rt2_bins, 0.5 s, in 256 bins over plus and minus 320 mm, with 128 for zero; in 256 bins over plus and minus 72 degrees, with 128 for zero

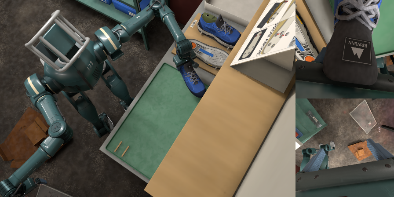R 430 -496 236, 0 0 -100, 0 -100 0, 110. L 332 483 134, 0 -1 -100, -17 -99 1, 62. Base. Camera 864 58 1515, -34 10 -93, 58 80 -12

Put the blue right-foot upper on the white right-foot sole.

0 128 128 128 128 128 128 0 115 148 132 128 128 177 131 128 128 128
